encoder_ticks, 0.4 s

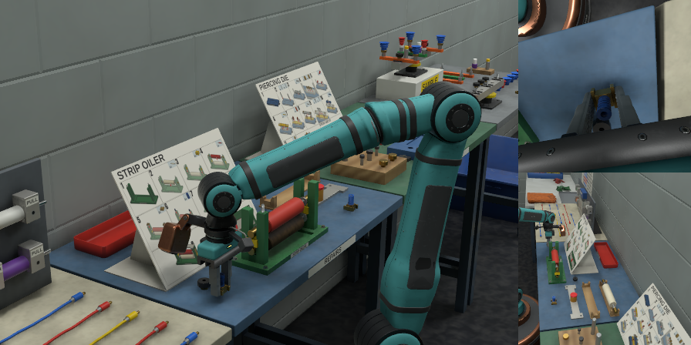R joints -32 -15 126 0 69 47, 415 224 850, 0 0 -100, 26 97 0, 30. Base. Camera -169 1783 1724, 28 -90 -34, -95 -30 0
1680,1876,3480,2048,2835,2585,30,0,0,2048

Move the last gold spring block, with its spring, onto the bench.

1678,1880,3495,2048,2816,2586,0,0,0,2048
